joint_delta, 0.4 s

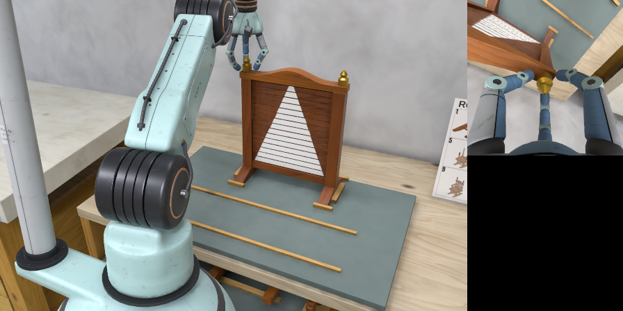R joints -12 48 35 -1 91 -77, 639 134 385, 0 0 -100, 2 100 0, 42, tips 0 -29 147, 25 14 146, -25 14 147. Torso joints 302. Base. Camera -459 -393 787, 77 40 -50, 45 -89 -3

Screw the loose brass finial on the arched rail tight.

R500491519499488001494t500503499i497498498m505498499 B500500500
